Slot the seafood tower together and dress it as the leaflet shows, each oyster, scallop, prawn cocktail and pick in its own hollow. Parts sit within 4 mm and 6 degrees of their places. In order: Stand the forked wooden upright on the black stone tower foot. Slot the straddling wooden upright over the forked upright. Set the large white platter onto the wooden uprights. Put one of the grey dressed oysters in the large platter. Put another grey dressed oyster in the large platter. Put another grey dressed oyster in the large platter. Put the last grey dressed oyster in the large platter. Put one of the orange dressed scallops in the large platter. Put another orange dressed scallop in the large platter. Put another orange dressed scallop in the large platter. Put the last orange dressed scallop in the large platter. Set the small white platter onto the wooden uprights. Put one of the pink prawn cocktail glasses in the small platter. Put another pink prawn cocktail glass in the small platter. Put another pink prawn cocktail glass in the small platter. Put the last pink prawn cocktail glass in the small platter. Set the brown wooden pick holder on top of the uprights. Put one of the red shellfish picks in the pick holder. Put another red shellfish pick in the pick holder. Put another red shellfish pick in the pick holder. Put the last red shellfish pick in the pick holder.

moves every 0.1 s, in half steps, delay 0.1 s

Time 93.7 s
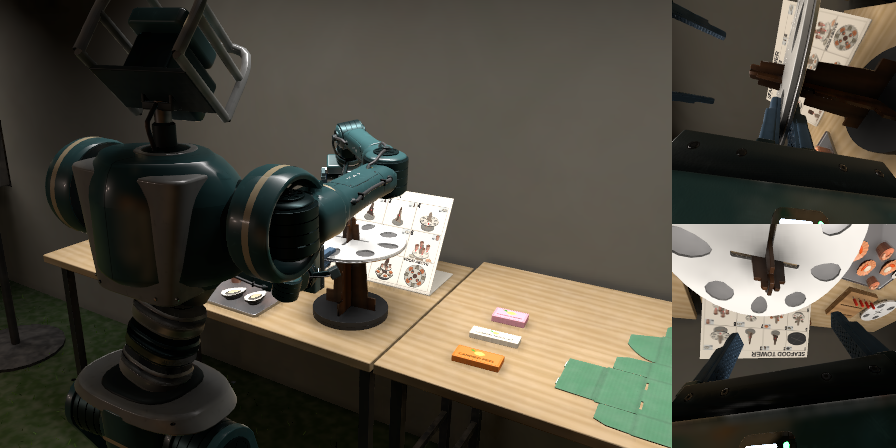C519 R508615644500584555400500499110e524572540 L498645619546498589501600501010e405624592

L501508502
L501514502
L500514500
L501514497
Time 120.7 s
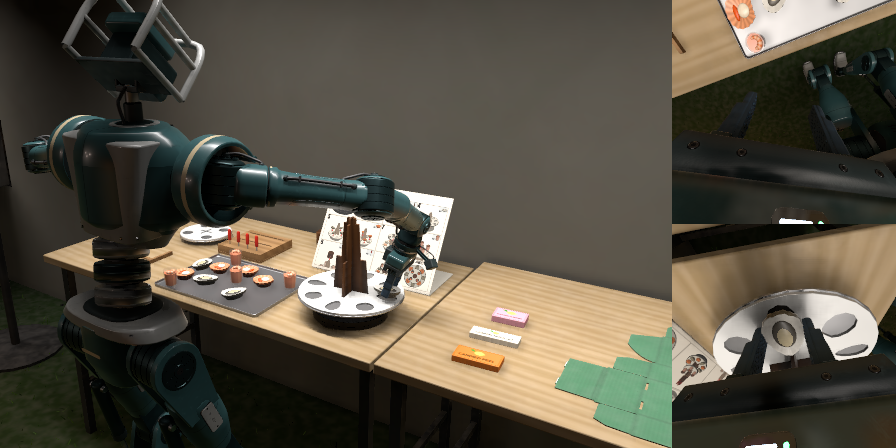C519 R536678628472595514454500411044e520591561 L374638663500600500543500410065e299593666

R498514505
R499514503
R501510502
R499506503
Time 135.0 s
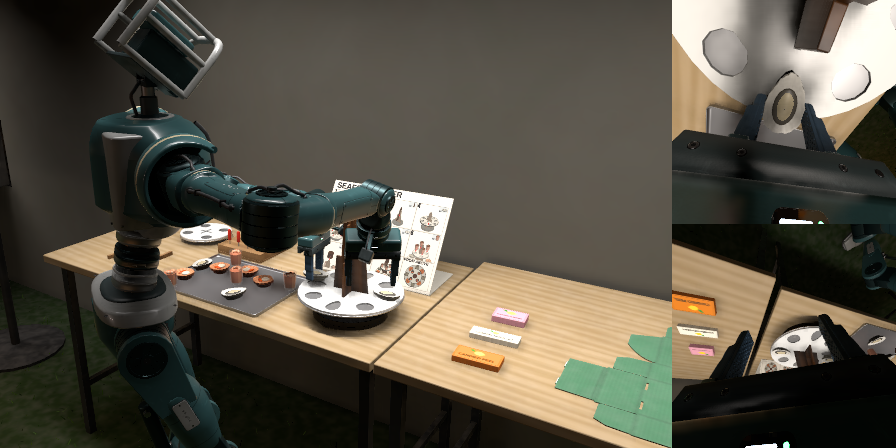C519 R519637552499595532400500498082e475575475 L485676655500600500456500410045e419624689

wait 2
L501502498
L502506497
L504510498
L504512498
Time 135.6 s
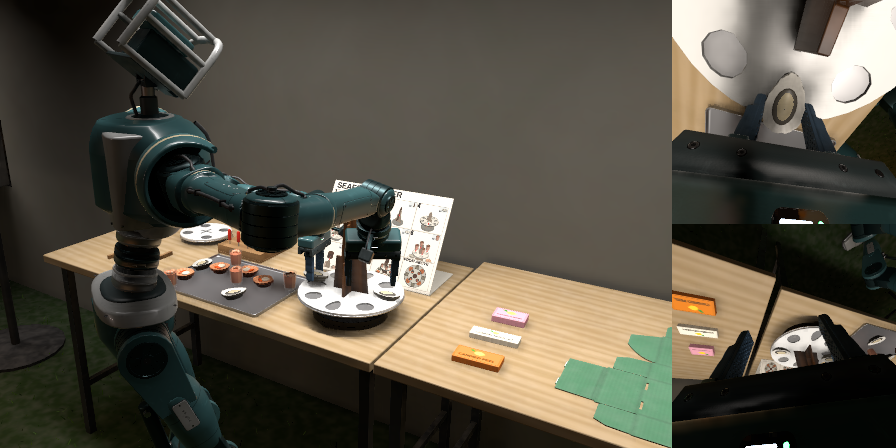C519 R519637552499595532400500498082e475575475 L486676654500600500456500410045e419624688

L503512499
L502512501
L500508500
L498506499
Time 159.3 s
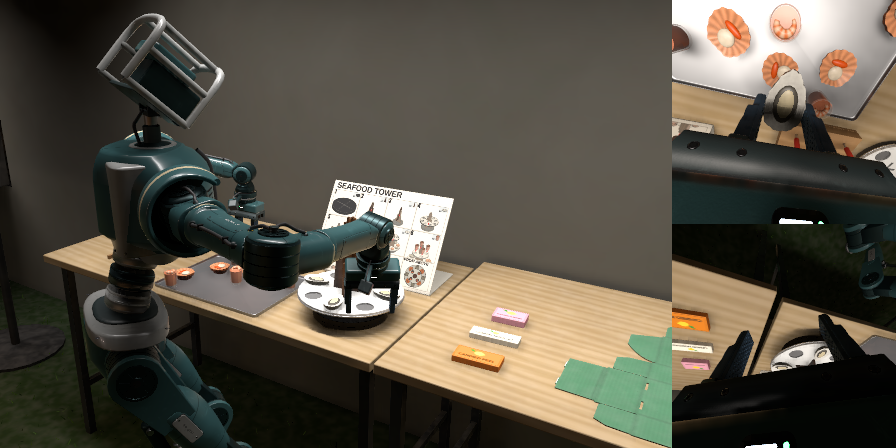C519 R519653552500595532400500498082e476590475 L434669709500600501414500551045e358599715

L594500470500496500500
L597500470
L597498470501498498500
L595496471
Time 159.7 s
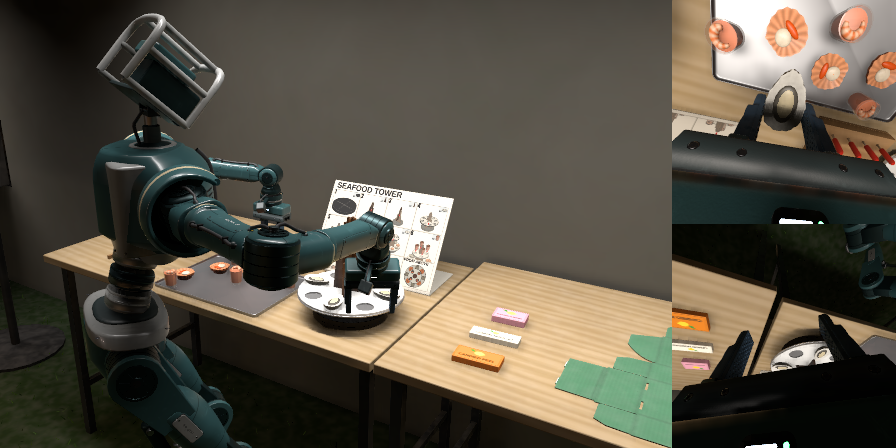C519 R519653552500595532400500498082e476590475 L454669702500600500413499549045e378610716

L594496473501498498500
L593498475500496500500
L592500473
L591500471501498498500
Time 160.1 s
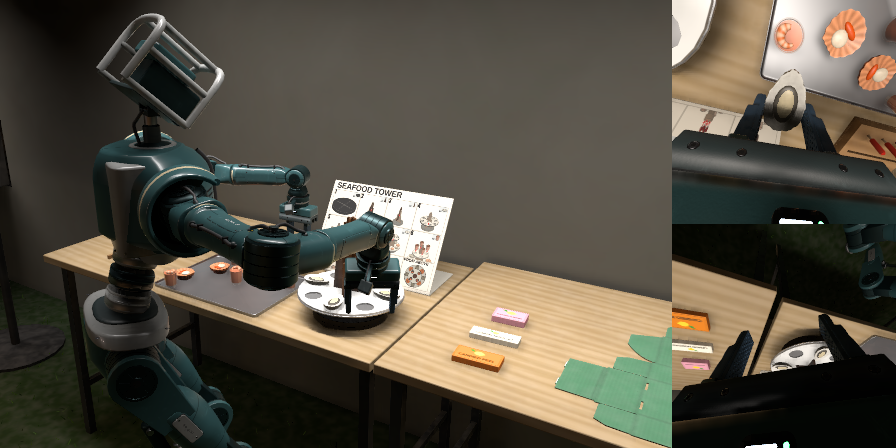C519 R519653552500595532400500498082e476590475 L475669696500600500412500547045e399616712

L592500469501498498500
L587498466
L583498461499498497500
L578498454
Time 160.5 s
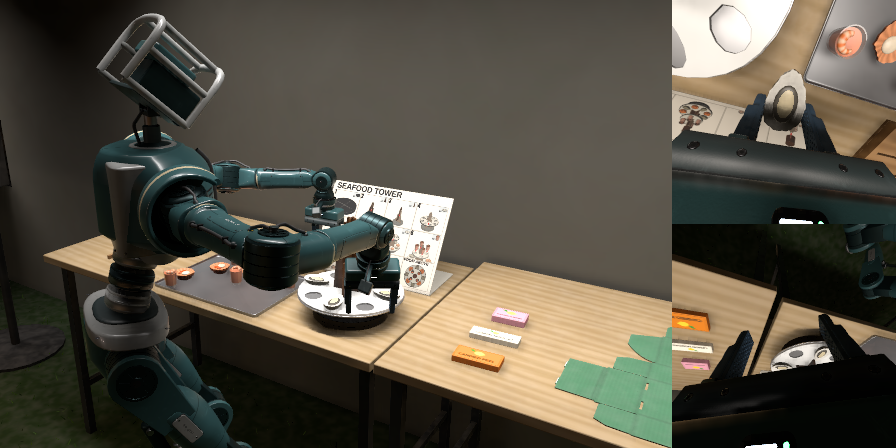C519 R519653552500595532400500498082e476590475 L494669689500600500411500546045e419617704

L579498450
L584498446
L584500446
L576504450
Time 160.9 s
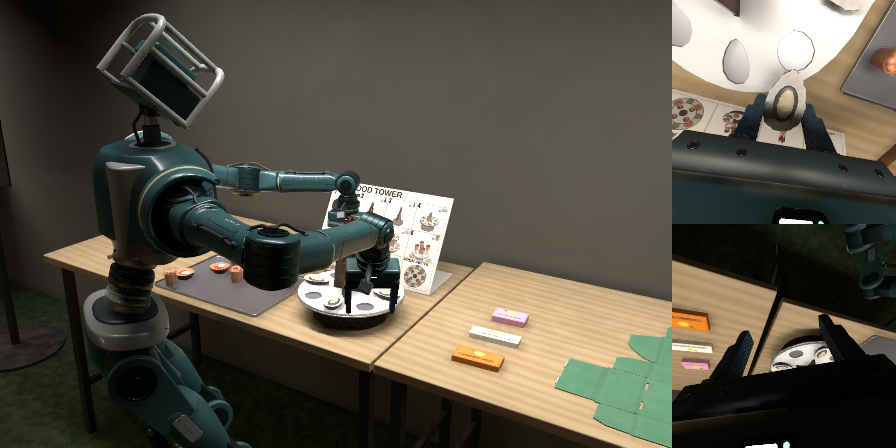C519 R519653552500595532400500498082e476590475 L512668678500600500411500546045e435616691

L564514457
L542522468
L521526480
L511524491
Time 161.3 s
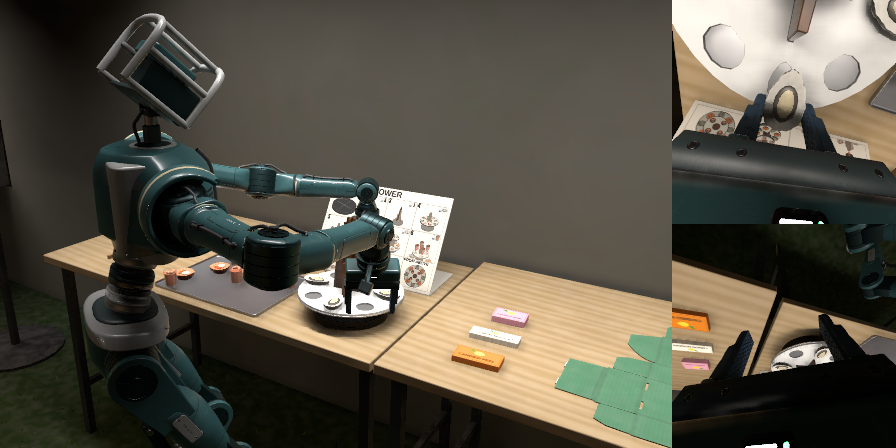C519 R519653552499595532400500498082e476590475 L523672669500600500411500546045e448612673

L508520496
L505510496
hold
hold
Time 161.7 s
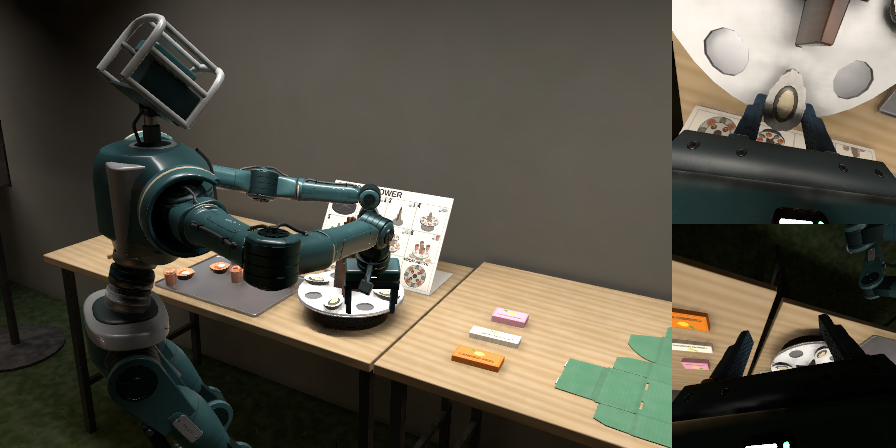C519 R519653552499595532400500498082e476590475 L525675668501600500411501546045e450613669

hold
L499506502
L497510501
L497512498
L497510498
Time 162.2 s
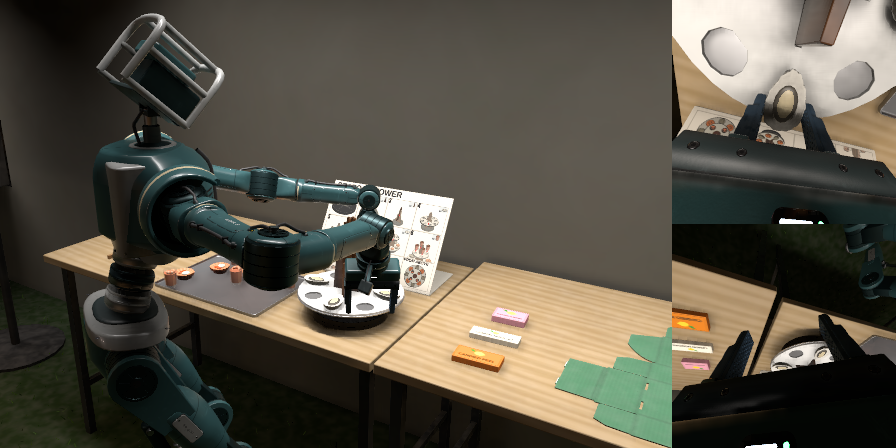C519 R519653552499595532400500498082e476590475 L524676668501600500411501546045e449614669

hold
hold
L500500500
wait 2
L500502500
L500504500
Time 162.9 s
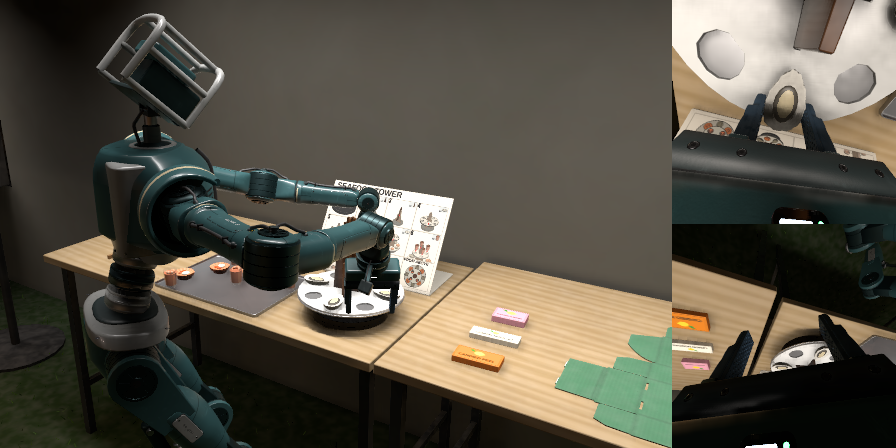C519 R519653552499595532400500498082e476590475 L524678668501600500411501546045e449615669

L500506500
L500508500
hold
hold
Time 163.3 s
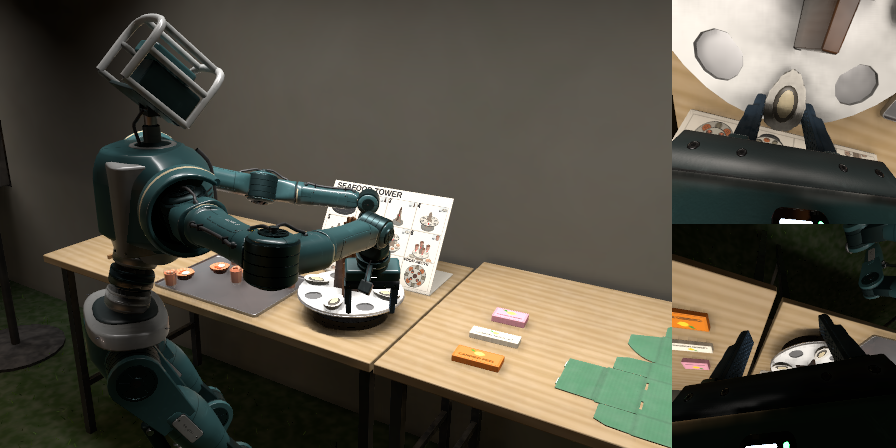C519 R519653552499595532400500498082e476590475 L524679668501600500411501546045e449615669

hold
L501500498502500501517
hold
hold
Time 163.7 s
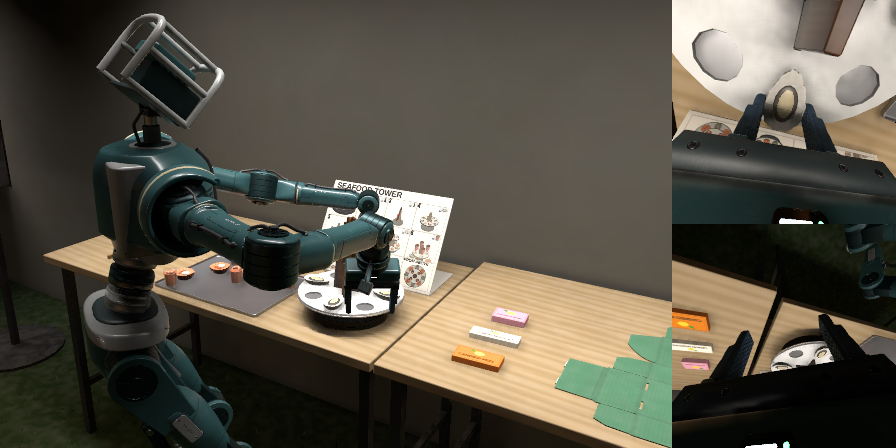C519 R519653552499595532400500498082e476590475 L524679668501600501411500546050e449615668

L499500502
hold
hold
hold
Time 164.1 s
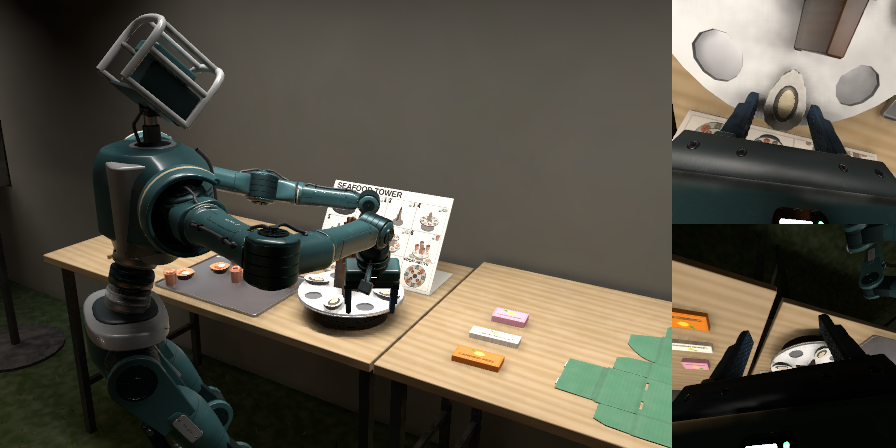C519 R519653552499595532400500498082e476590475 L524679668500600501411500546062e449615668

L500484500
L499468504498500499505
L489454512
L472452522499498502500e474490562
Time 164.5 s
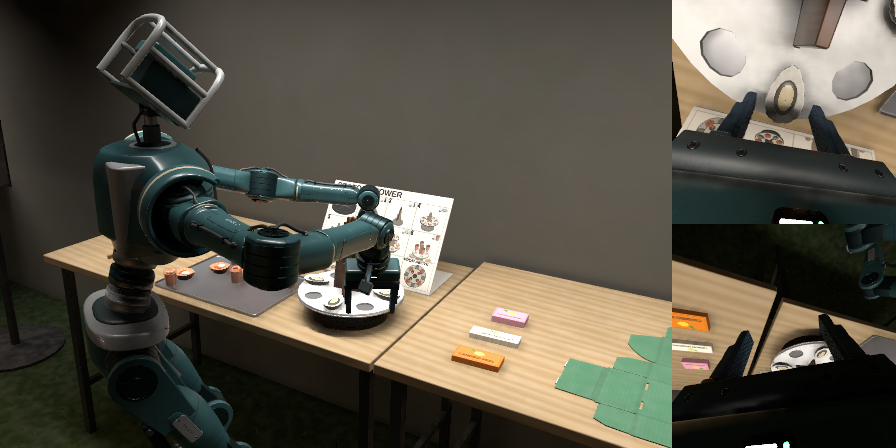C519 R519653552499595532400500498082e476590475 L524675668501600501411501546067e449614670

L444468539499496502500
L419488551500492500507
L408498555500492500500
L409500554499492502503
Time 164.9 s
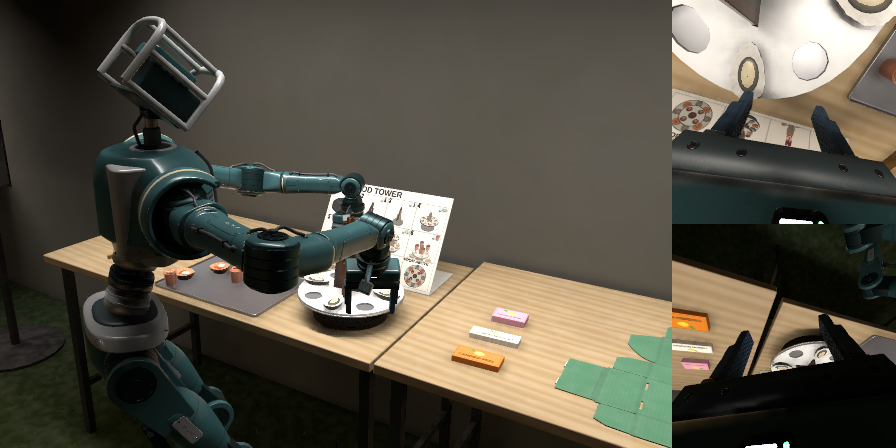C519 R519653552499595532400500498082e475591475 L510669677501600501409501542074e438615688

L410500545499492502500
L410500535501490503500
L405504529499486502500
L397508526499484502500
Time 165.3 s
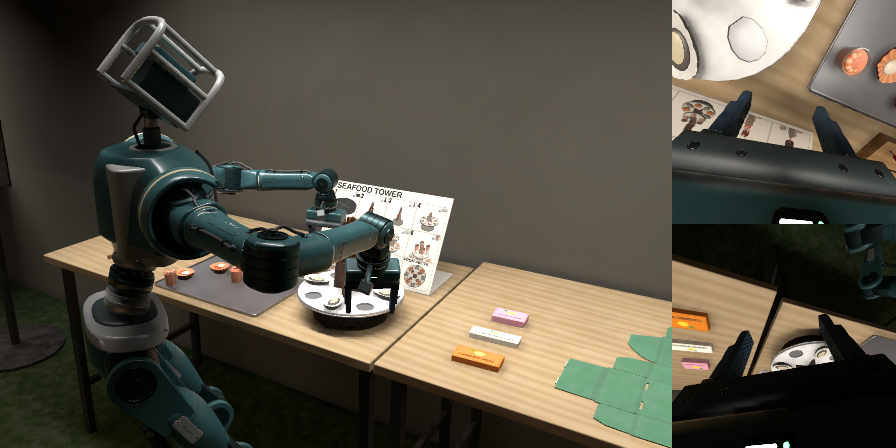C519 R519653552499595532400500498082e475591475 L491669686501600501407500536077e420618703

L397506529499482502500e403492542
L401502531499482502500
L402502525499482502500
L405506521499482502500
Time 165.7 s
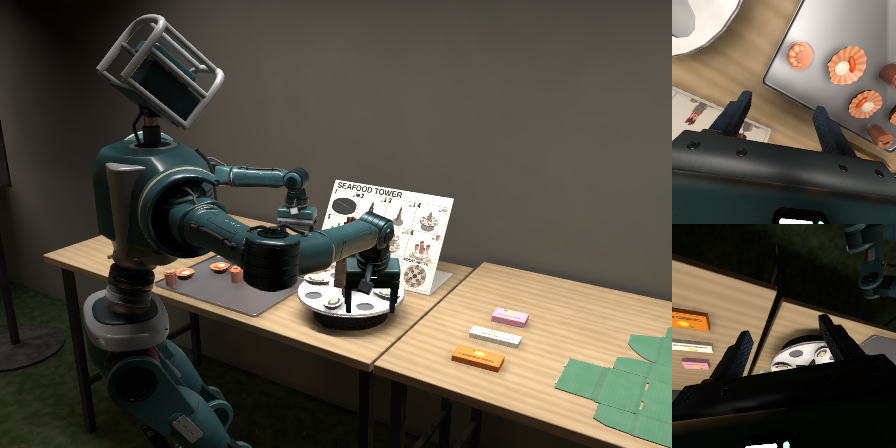C519 R519653552499595532400500498082e476591475 L469669692501600501403500523077e399617712

L406508523500482500500
L402512525500482500500
L401510524499482502500
L402506525499482502500
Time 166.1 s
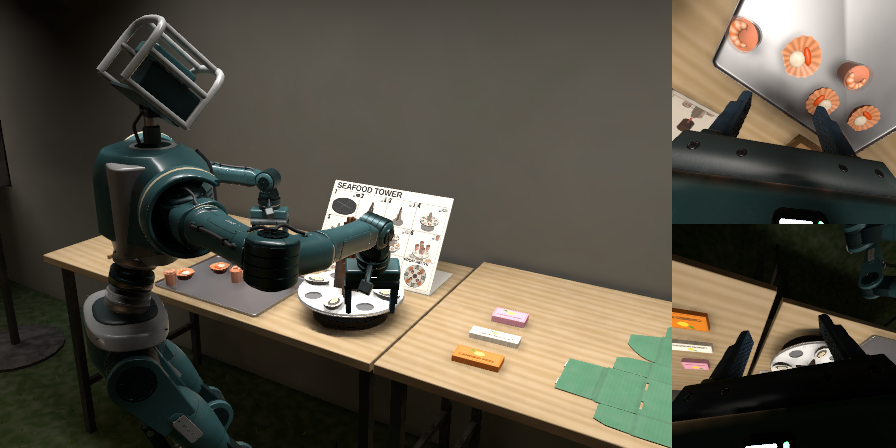C519 R519653552499595532400500498082e476591475 L448671697501600501400501510077e378612716

L402504522499482502500
L401504516499482502500
L400508511500480500500
L399510505500478500500
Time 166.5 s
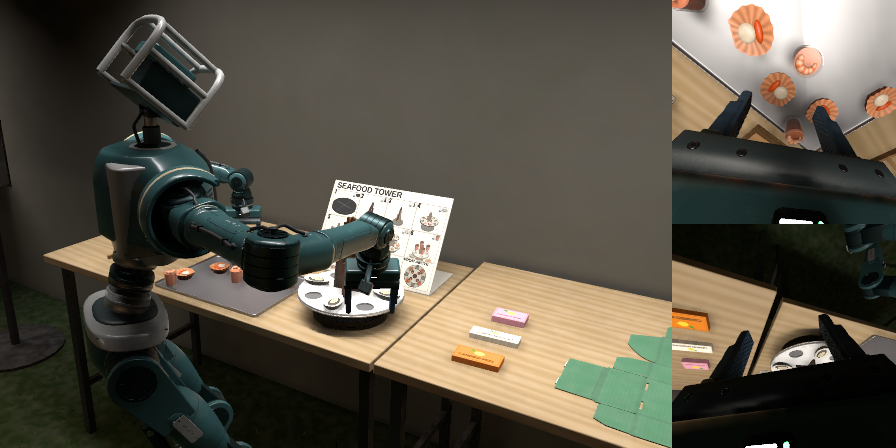C519 R519653552499595532400500498082e476591475 L427672702500600501400500496077e358600715

L399510498499478502500
L402508493497478501500
L400510494498478499500e443426456
L399512495500480500500
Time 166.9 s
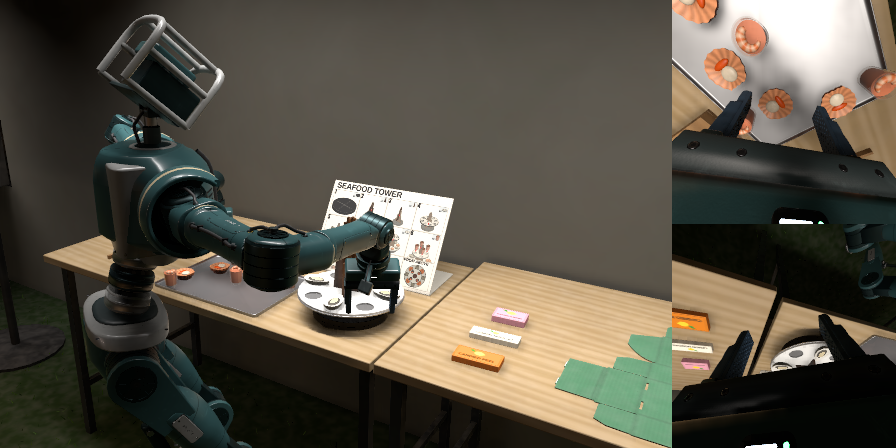C519 R519653552499595532400500498082e476591475 L405675701500600500402500479077e342583708

L406516498500480500500
L421522498499484502500
L444534500499490502500
L467542499
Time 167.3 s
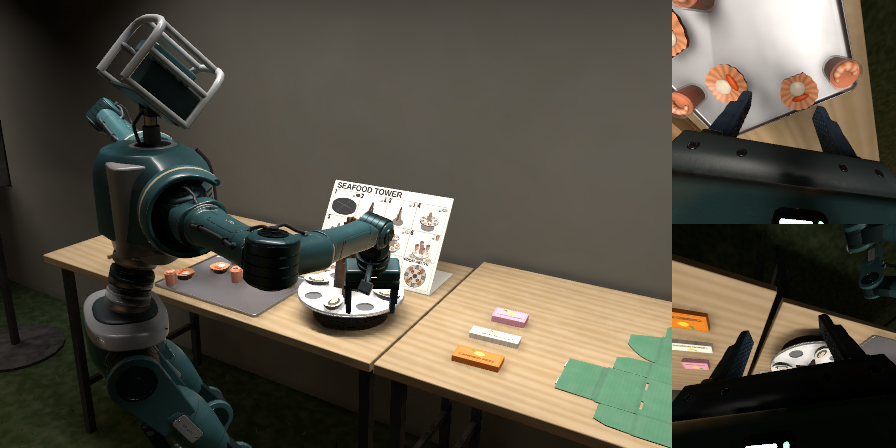C519 R519653552499595532400500498082e476590475 L386679701500600500406500466077e334570699

L481538499
L488528496
L492514497
hold
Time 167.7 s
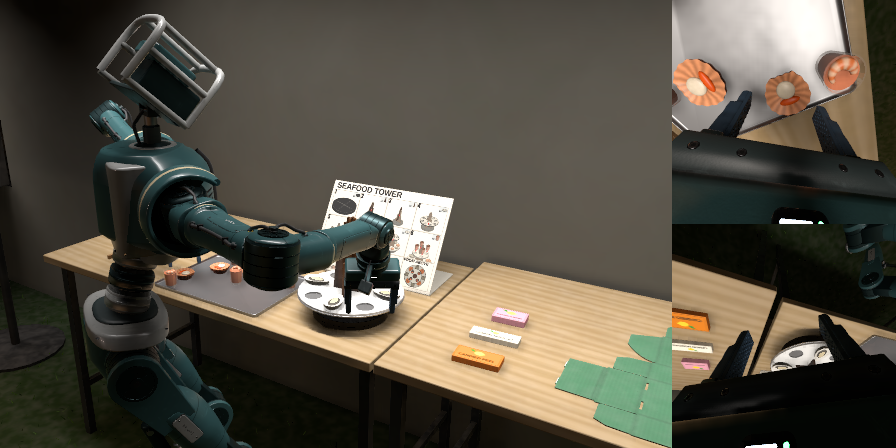C519 R519653552499595532400500498082e476590475 L382686700500600499406500466077e336572701

hold
hold
L501506498
L501514496
L501522496500502500500
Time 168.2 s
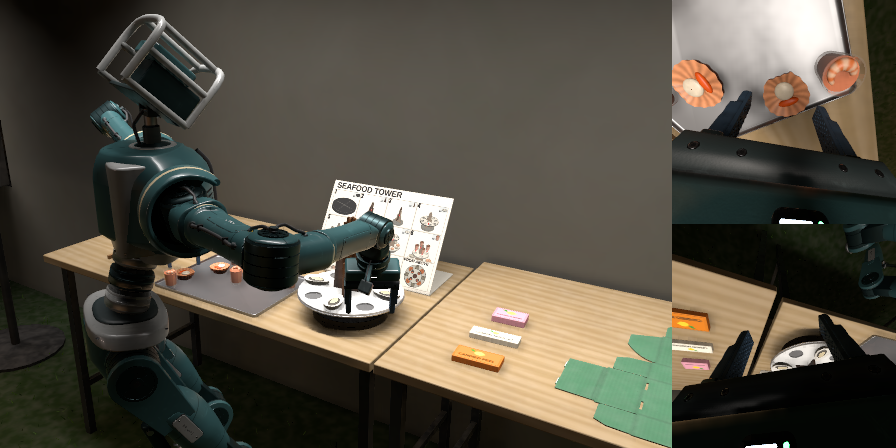C519 R519653552499595532400500498082e476590475 L382687700500600500406500466077e336573702

L499526497
L498528496500502500500
L498526496
L498520499500502500500
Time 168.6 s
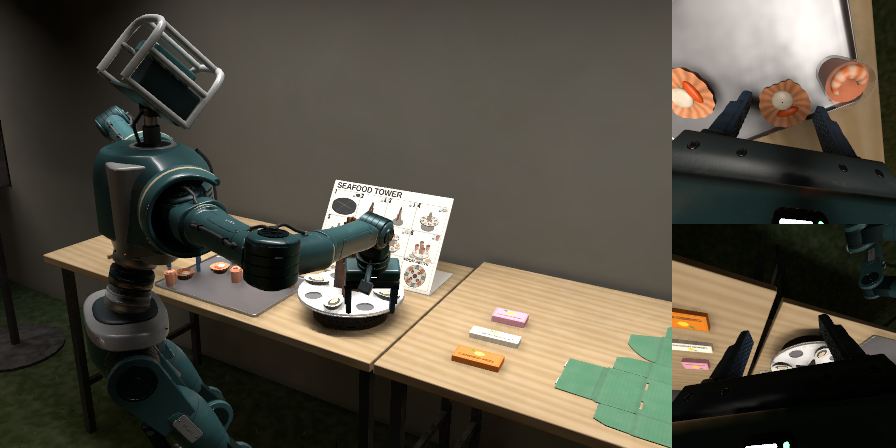C519 R519653552499595532400500498082e476590475 L382693699500600499406500467077e338577704

L498512499
L498506499
hold
hold
L499504497501500498497
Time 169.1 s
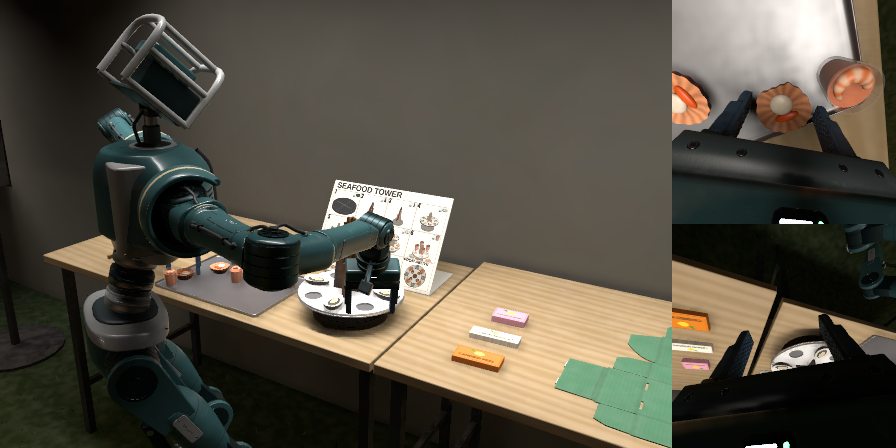C519 R519653552499595532400500498082e476590475 L381695699500600500405500468076e339579705

hold
L502502501498500499497
L502498501500500500500
L500498500500500500497
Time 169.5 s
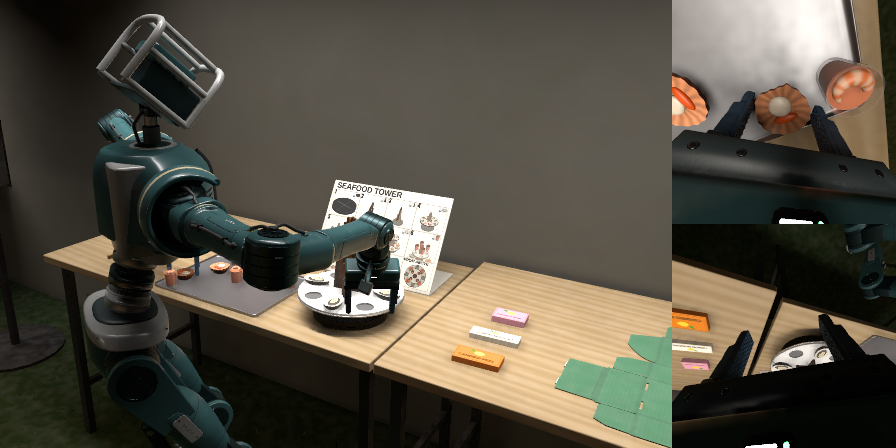C519 R519653552499595532400500498082e476591475 L381695699500600500405500468070e339579705

hold
L500500500500500500497
hold
L500500500500500500497
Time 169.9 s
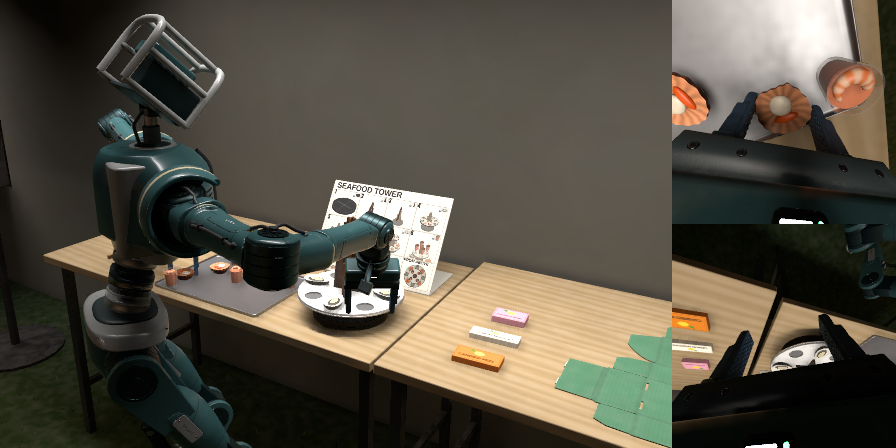C519 R519653552499595532400500498082e476590475 L381695699500600500405500468064e339579705

hold
L500500500500500500497
hold
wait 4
L501480503
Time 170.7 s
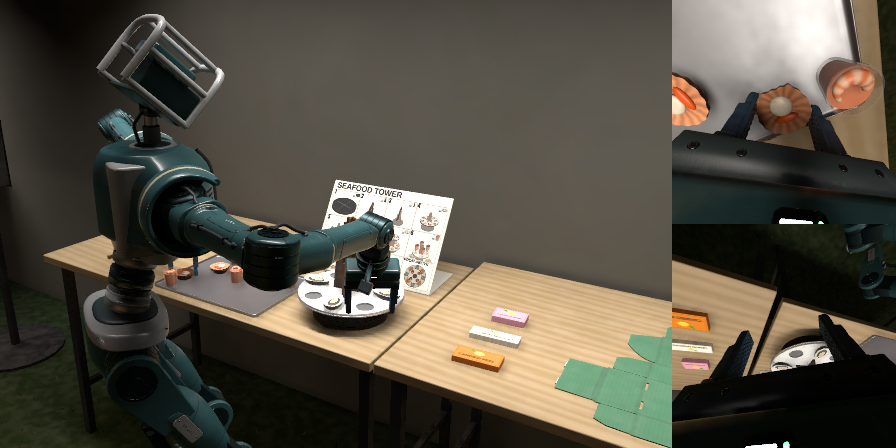C519 R519653552499595532400500498082e476590475 L381695699500600500405500468061e339579705

L502458504e480472479
L505438506
L515428506
L537434503500506500500
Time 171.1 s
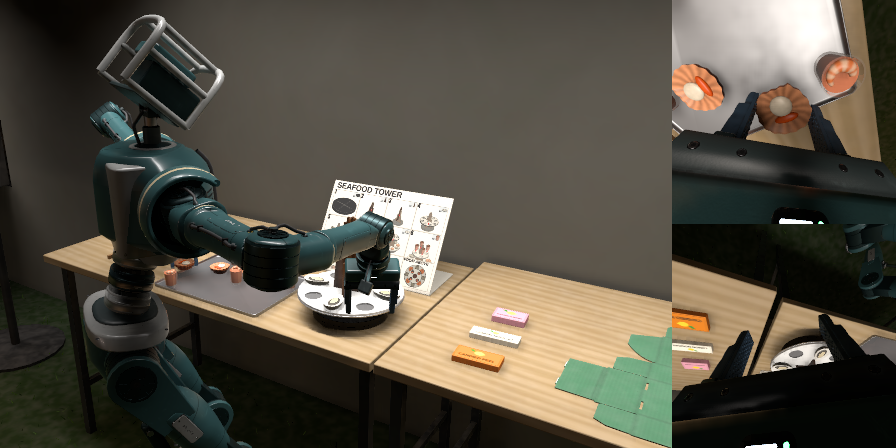C519 R519653552499595532400500498082e476591475 L382685700500600500405500468061e336573702

L560448501500512500500
L585466501500518500500
L602480500500520500500
L604488501500520500500
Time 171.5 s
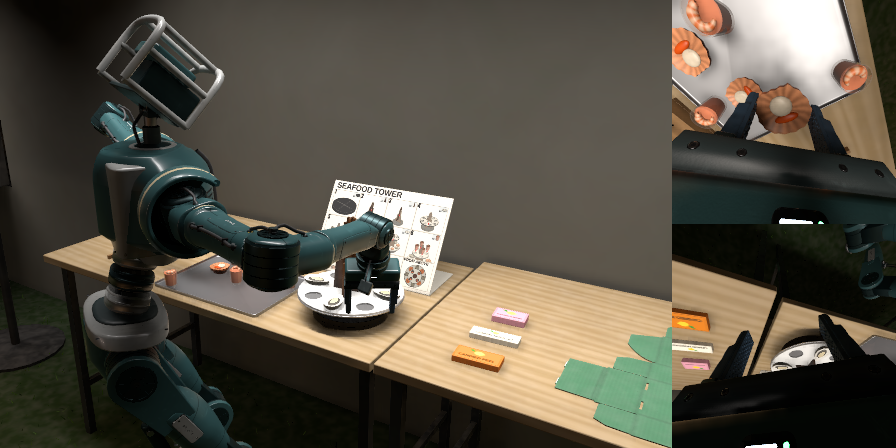C519 R519653552500595532400500498082e476591475 L397675700500600500402500478061e336573702

L599490501501520498500
L596492496501518498500
L596494489500518500500
L598494478500516500500
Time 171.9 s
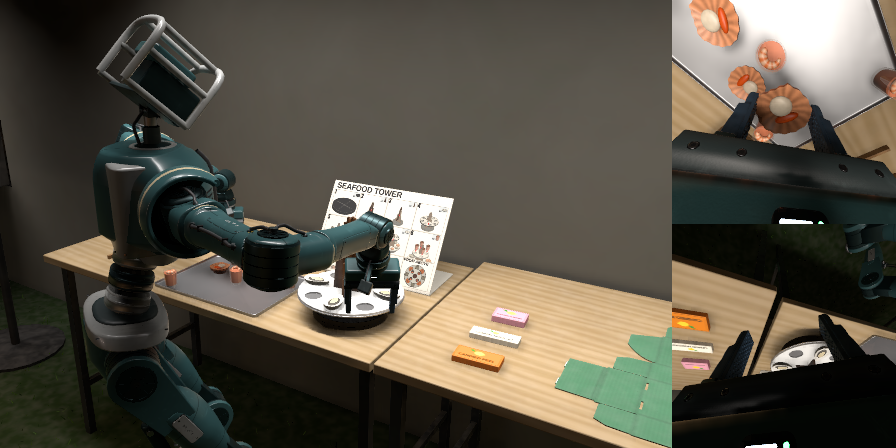C519 R519653552500595532400500498082e476591475 L419673700500600500400500492061e348590711

L600492472501514498500
L600490468501514498500e596568513
L597492465500514500500
L596492464500514500500
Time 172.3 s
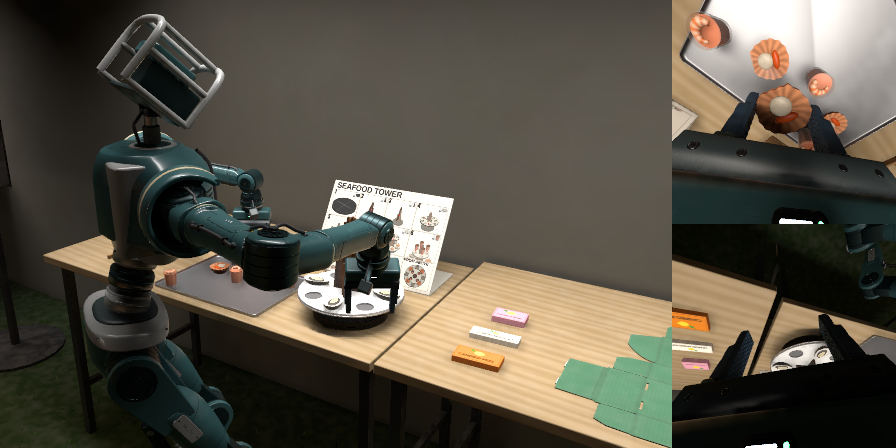C519 R519653552500595532400500498082e476590475 L440671693500600500400500503061e366608716

L596494464500514500500
L595492469501514498500
L595492471501514498500
L594494473500514500500
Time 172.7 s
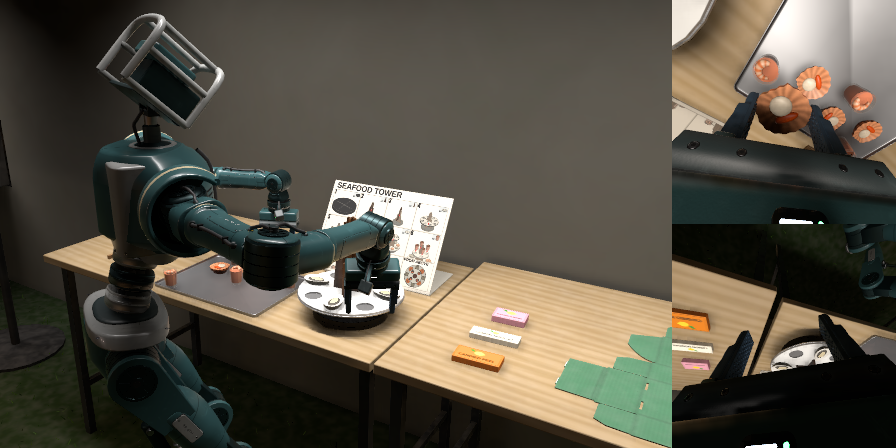C519 R519653552499595532400500498082e476590475 L461669686500600500401500514061e389618714

L595496471500514500500
L598494471501514498500
L597494470501514498500
L583500468500510500500
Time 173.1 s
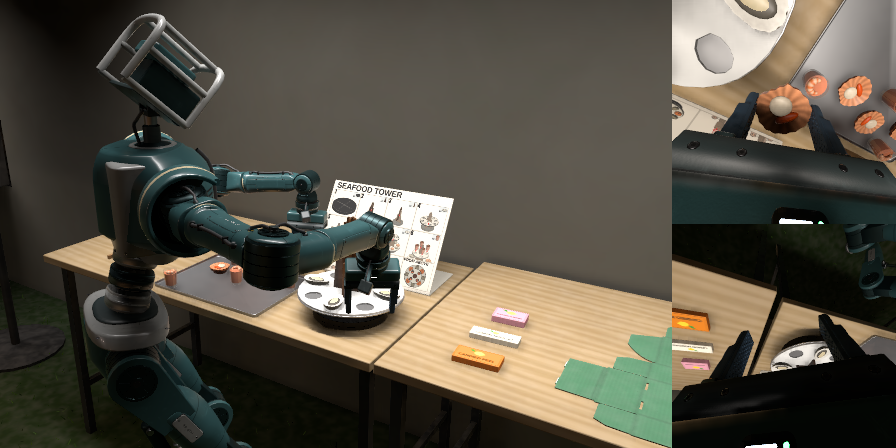C519 R519653552500595532400500498082e476590475 L482668679500600500403499525061e410621707

L568506469
L551508472499502497500
L542510475
L536512479
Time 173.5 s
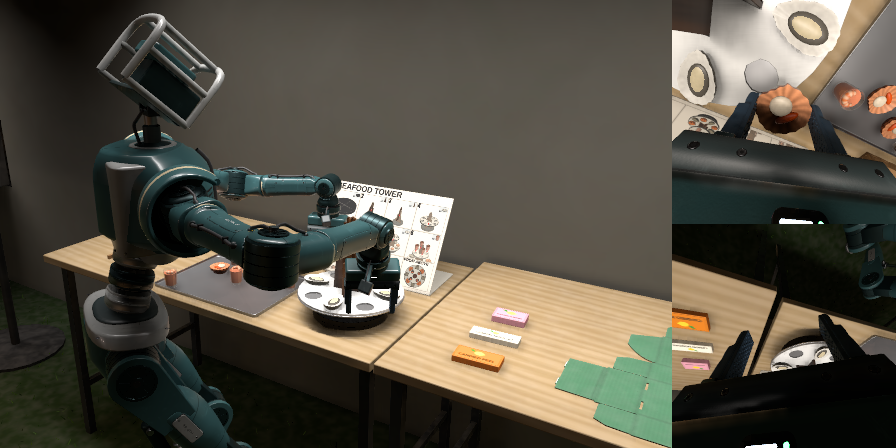C519 R519653552499595532400500498082e476590475 L496669673500600500404500528061e425621698

L532512478
L524510483
L518508488
L509504494
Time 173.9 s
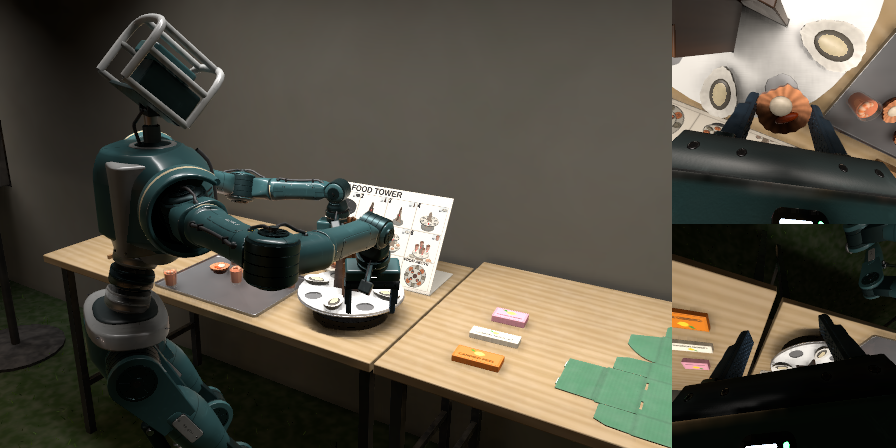C519 R519653552499595532400500498082e476590475 L502672669500600500404500528061e431621692

hold
hold
hold
L500512500
L499522497
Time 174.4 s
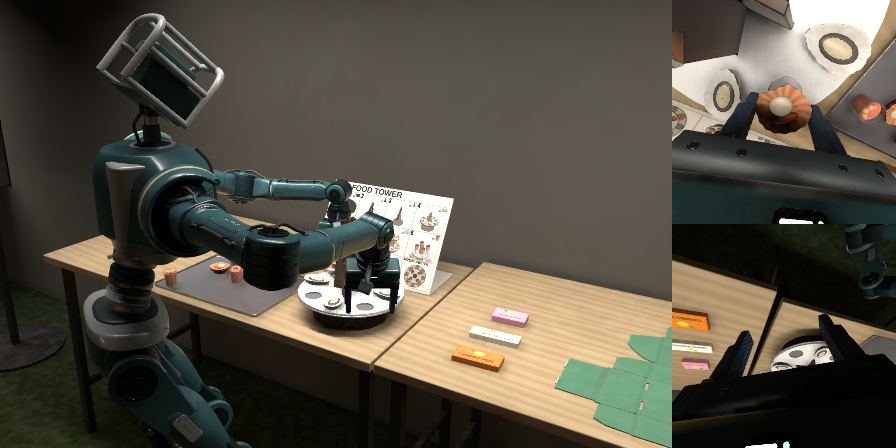C519 R519653552499595532400500498082e476590475 L503672668500600500404500528061e432621691

L497526498e499506502
L497524498
L497514501
hold
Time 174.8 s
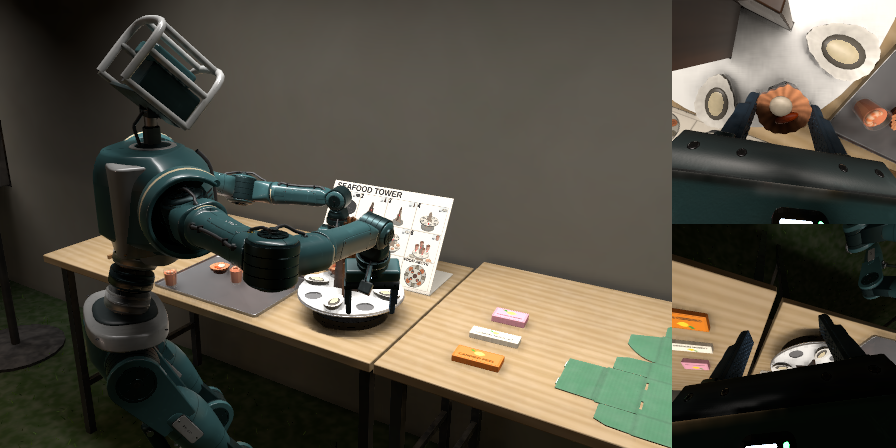C519 R519653552499595532400500498082e476591475 L502677668500600500404500528061e431623691

hold
hold
L501502498
L503506499
L500508500
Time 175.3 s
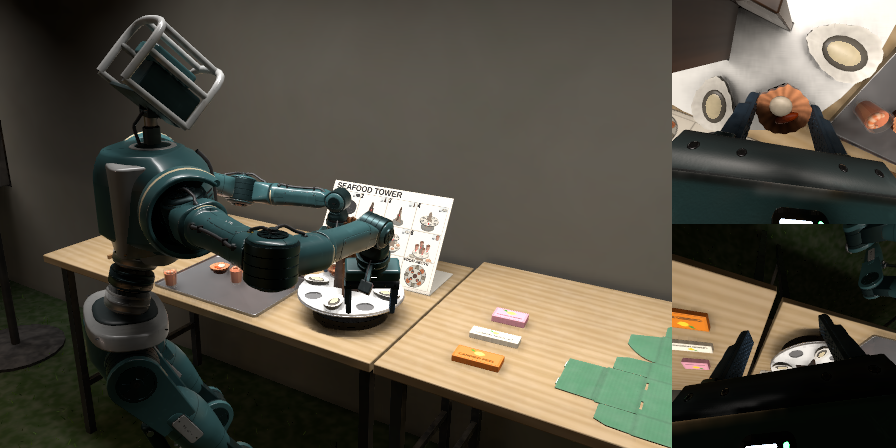C519 R519653552499595532400500498082e476591475 L502678667500600500404500528061e431623691

L500508500
hold
hold
hold
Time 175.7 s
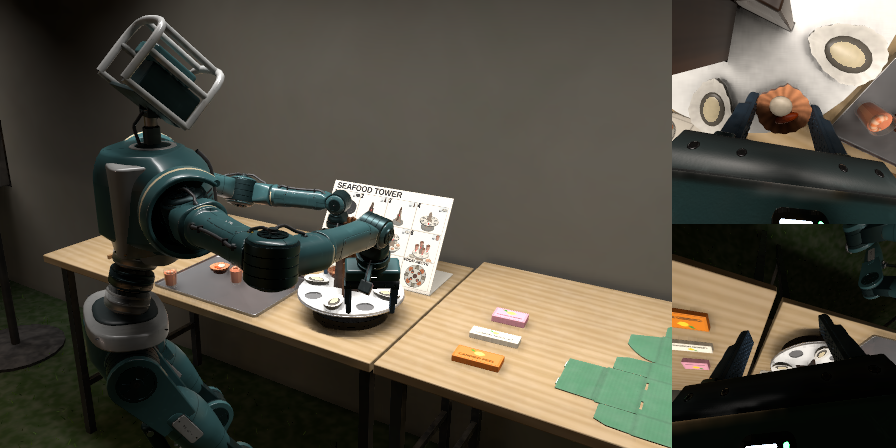C519 R519653552499595532400500498082e476591475 L502680667500600500404500528061e431624691

L500500500500498500514
hold
hold
hold
hold
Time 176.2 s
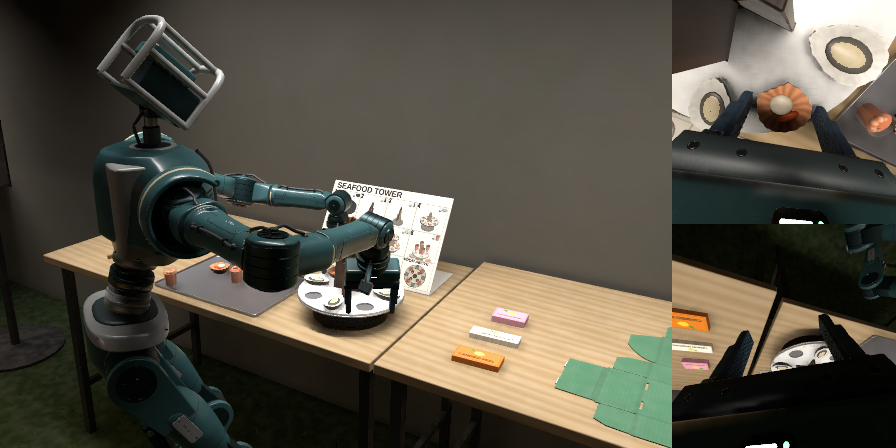C519 R519653552499595532400500498082e476591475 L503680667500600500404500527075e431624691

hold
L499484502
L495468504
L487458508500496500500
L476458510500490500500
